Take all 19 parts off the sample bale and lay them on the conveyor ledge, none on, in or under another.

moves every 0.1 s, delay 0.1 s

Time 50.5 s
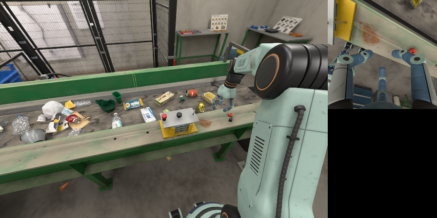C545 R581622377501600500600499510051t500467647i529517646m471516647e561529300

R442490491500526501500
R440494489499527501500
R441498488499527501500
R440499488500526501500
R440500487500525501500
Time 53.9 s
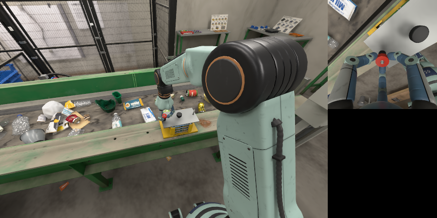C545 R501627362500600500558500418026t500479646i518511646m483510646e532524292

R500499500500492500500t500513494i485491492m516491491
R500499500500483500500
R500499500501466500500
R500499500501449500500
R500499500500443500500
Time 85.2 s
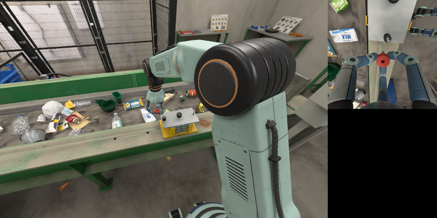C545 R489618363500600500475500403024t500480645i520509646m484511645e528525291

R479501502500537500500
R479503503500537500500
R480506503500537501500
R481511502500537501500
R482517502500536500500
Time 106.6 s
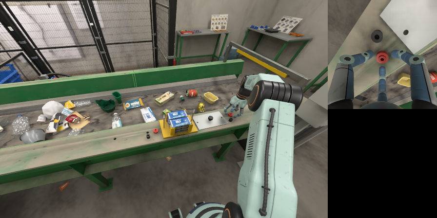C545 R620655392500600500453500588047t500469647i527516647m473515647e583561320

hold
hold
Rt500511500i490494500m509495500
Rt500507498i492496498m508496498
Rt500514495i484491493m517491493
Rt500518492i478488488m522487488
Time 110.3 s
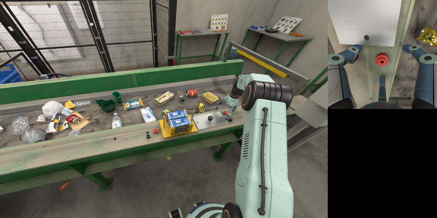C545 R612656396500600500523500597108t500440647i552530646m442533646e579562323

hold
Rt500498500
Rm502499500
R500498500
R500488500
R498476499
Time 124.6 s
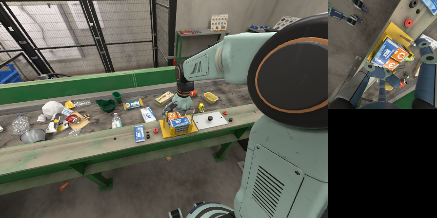C545 R523618353499600500473500596117t500526596i575543644m425543644e541516279

R507506501t500501502
R501504500t500500501
R500501499500499500500t500499498
Rt500499499
R500500500t500499498
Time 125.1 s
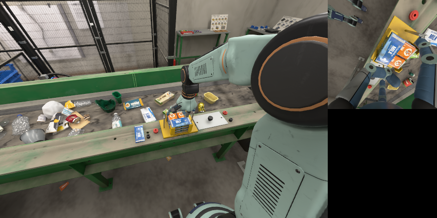C545 R527620353500600500478500597117t500526597i575543644m425543644e543516279

R500503501
R500514500
R500526498
R500531499t500500501
R500531500
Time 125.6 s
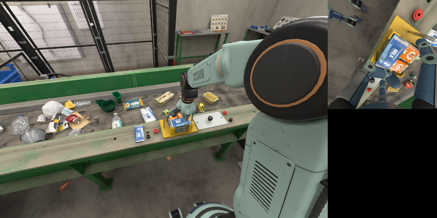C545 R527626352500600500477500597116t500526595i575543644m425543644e542517281

R500523500t500501501
R500514499t500501501
R500506500t500501501
Rt500501502
Rt500500501
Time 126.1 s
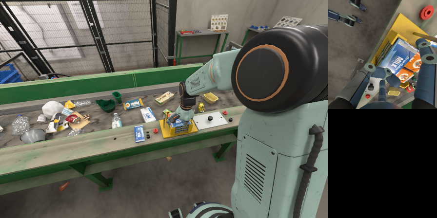C545 R527637352500600500477500597117t500527597i575543644m425543644e541520287

Rt500499498
Rt500499499i494497502m506497502
Rt500499499i496497502m504497502
Rt500499499i496497501m504497501
Ri497498501m503498501
Ri497498501m503499501
Ri496498500m503498500
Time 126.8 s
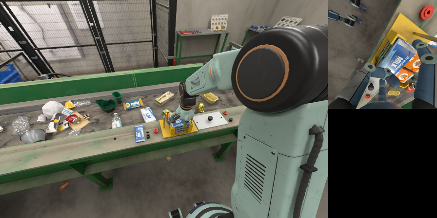C545 R527637352500600500477500597108t500526596i569540646m431540646e541520287

Rt500501501
Ri497499500m503499500
Ri495498501m505499501
Rt500501501i493497501m506498501
Rt500501502
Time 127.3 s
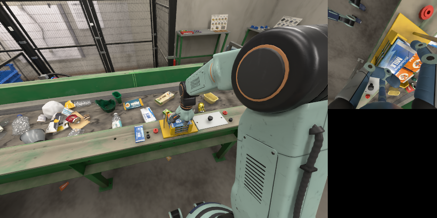C545 R527637352500600500477500597103t500527597i566537646m433538646e541520287

Rt500500501i494499501m505499501
Rt500499498
R500499500t500499499m506499501
R499497504
R497493509
R497485510
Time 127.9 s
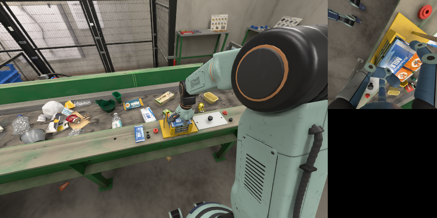C545 R527636354500600500477500597102t500526597i565536646m434537646e541520287

R497476509
R496466505
R493462500
R485471496
R479484495
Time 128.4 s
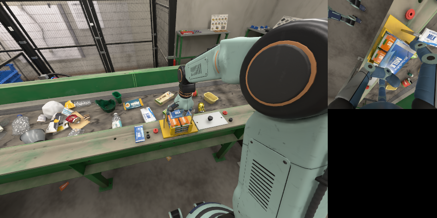C545 R523620356500600501478499597102t500526597i565536646m434537645e541518283

R484494497
hold
hold
hold
R486500498500495500500
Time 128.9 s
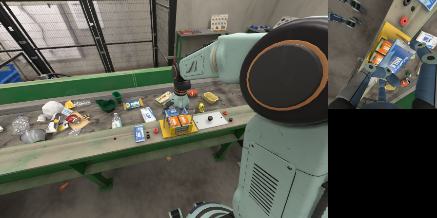C545 R518618355500600500478500597102t500526597i565536646m434537645e540517281

R470499497500488500500
R456500496500479500500
R446500494500470500500
R445500494500466500500
R447501494500464501500
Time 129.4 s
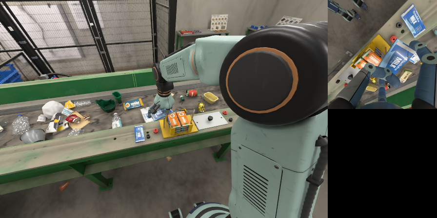C545 R497617353501600500443500582102t500526597i565536646m434537645e534519283

R451506495500464501500
R453511496500463501500
R454519498500463501500
R457526499500464501500
R460535499500465501500
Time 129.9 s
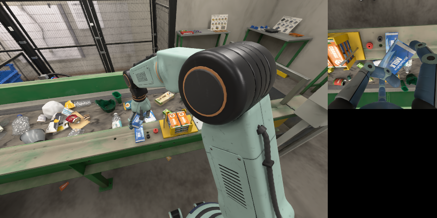C545 R473622351501600500406501533102t500526597i565536646m434537645e522525289

R463542500500468501500
R468549500500474501500
R477550501501483501500
R487543500501492501500
R496533500
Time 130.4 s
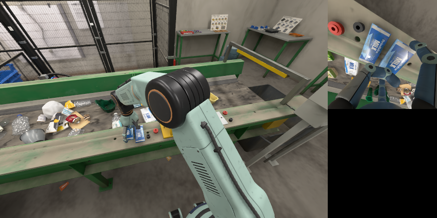C545 R454648351501600499402501479102t500526597i565536646m434537645e507540298

R500521500
R501513500
R501506500
hold
hold
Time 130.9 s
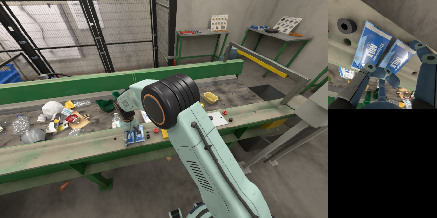C545 R454657351500600500402500479102t500526597i565536646m434537645e503545300

hold
Rt500501501i503501500m497502500
Ri502501500
hold
Rt500499498i502501500m497502499
Rt500499499i501501500m498502500
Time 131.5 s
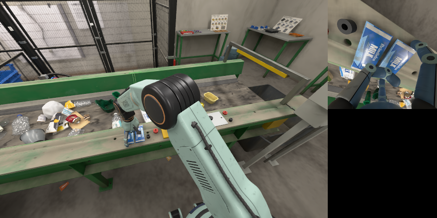C545 R454657351500600500402500479108t500526597i568538646m430540645e503545300

Rt500499499i501502501
Rt500499499
Ri501502500m499501500
Ri503502499m498501500
Ri504502499m498501500
Rt500501500m498502499
Rt500501501i503502499
R500498500
R500489500t500501502
R499476501t500501502
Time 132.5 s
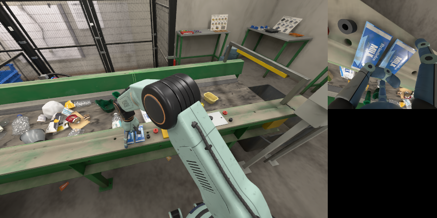C545 R454656351500600500402500479116t500526597i574543645m425543644e504545300

R499461500500499500500t500500501i501500500
R500449500500500500500t500499499
R500442500500503500500
R502441501499507500500t500499498
R509450503499519500500
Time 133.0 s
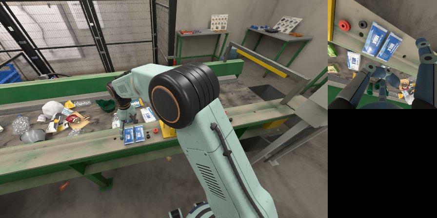C545 R454634351500600501402500480117t500526597i575543645m425544644e509536295

R517464504499532499500
R524479506499537499500
R528491507500538499500
R529498507500539499500
R527500506499538500500t500501501
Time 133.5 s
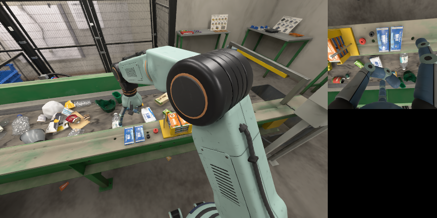C545 R465617354500600500409500542117t500526596i575543645m425544644e517529290

R526500506500538500500
R525500506500538499500t500501502
R525500506500538499500t500501502
R524501506500538500500t500500501
R524501506500538500500t500499499
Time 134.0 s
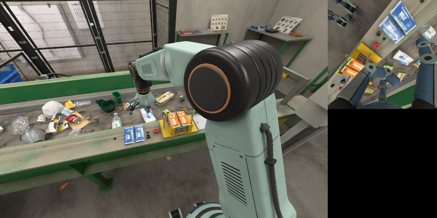C545 R479617357500600500460500592118t500527598i575543645m425544644e524525290

R524500506500538500500
R524500505499538499500t500499499
R524500505499538499500t500499498
R525501506500538500500
R526500506500538500500t500500499
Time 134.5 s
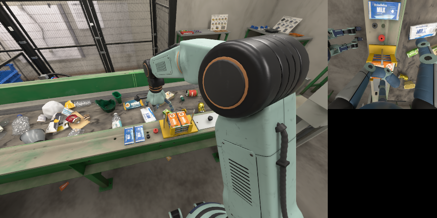C545 R493617360500600500531500595117t500525596i575543645m425544644e529523289

R527500506500538499500
R528501507500538499500t500501501
R530501508500537500500
R533501508500537500500t500501502
R534502507500531499500
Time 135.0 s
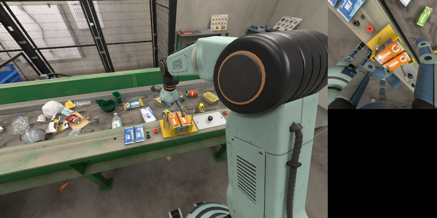C545 R509617364499600500587501550117t500526596i575543645m425544644e535522289

R532504507500524499500t500501502
R521506505500514500500t500500501
R508507502t500499499
R502505501500500499500t500499499
Rt500499499
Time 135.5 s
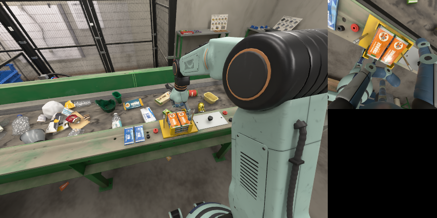C545 R520620366499600500598501522117t500526598i575543645m425544644e539522290

Rt500499498
hold
R500502500t500500499
R500515499
R500530499t500501501
R500538500
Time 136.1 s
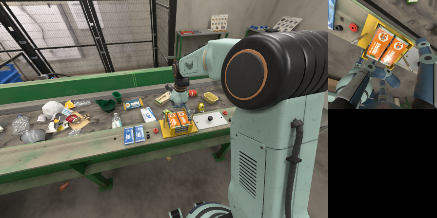C545 R520623366500600500597500522117t500526595i575543645m425544644e539523291

R500537500t500501502
R500527500
R500517500t500500502
R500507500t500500501
Rt500499499
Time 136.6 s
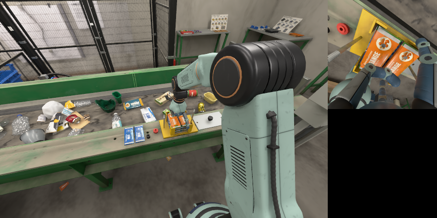C545 R520639366500600499597500523118t500527598i575543645m425544644e537527298

hold
hold
Rt500499498i496498501m506496502
Ri498499500m504497501
Rt500500499i498499500m504497501
Ri497499500m504497501
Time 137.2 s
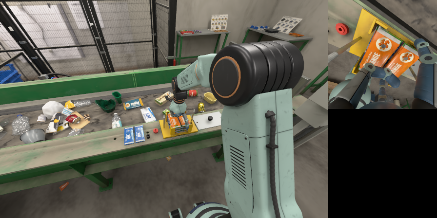C545 R520640366500600500597500523111t500525595i573542645m430540645e537527298

Rt500501501i496498501m505497501
Ri496498501m505498501
Rt500501502i496498501m504498501
Ri496498501m504498501
Rt500501502i496498501m505498501
Rt500500501i495498501
Rt500499499
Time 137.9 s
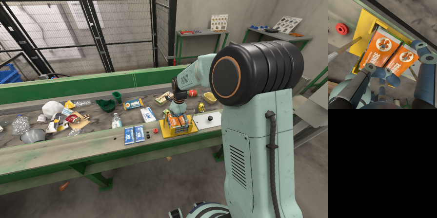C545 R520640366500600500597500523104t500527598i568539646m435537646e537527298

Rt500499499
R500499500t500499499
R499493499t500499498
R496486498
R491480497
R487475497
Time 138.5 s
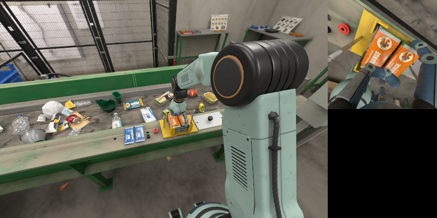C545 R519637366500600500597500522102t500526596i567538646m435536646e537526296

R489466498
R490459498
R485467496
R479482495
R484493497
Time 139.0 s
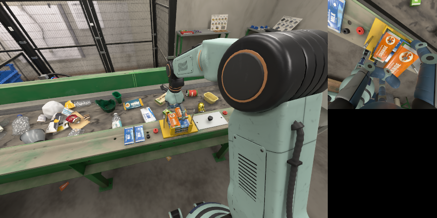C545 R512619364500600500597500522102t500525595i567538646m435536646e536522289

hold
hold
hold
R486500497
R470500493
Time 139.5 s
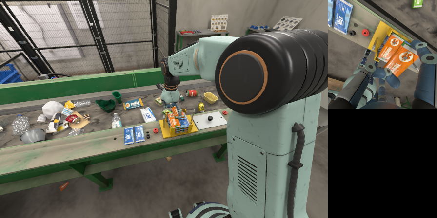C545 R508617363500600500597500522102t500525595i567538646m435536646e535522288

R457500490
R447500487
R443501486
R442502486
R441507486
